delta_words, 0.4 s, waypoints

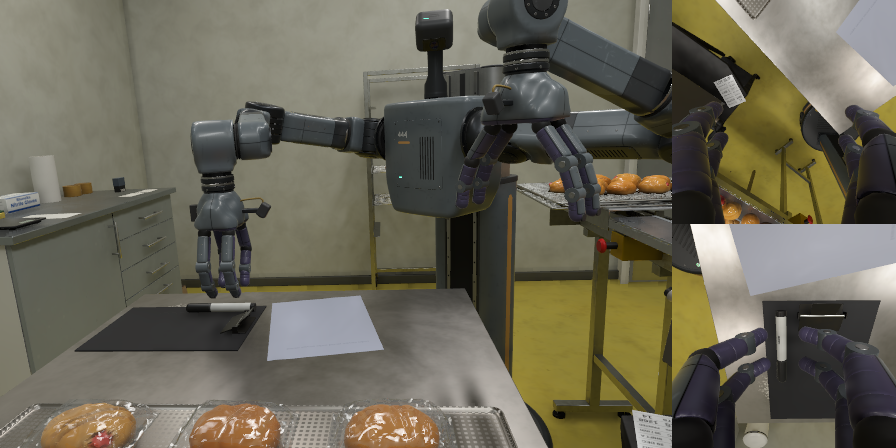R -220 280 851, 0 100 0, -8 0 -100, 39, tips 22 -29 176, 22 29 176, -22 29 176, -22 -29 176. L 265 120 674, 0 100 0, -63 0 77, 151, tips 22 88 176, 22 -88 176, -22 -88 176, -22 88 176. Camera 1192, -1 20 98, 100 5 0

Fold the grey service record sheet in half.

R right 138 up 13 near 53 ccw 10 open 15t500493500i500508500m500507500r500492500 L right 1
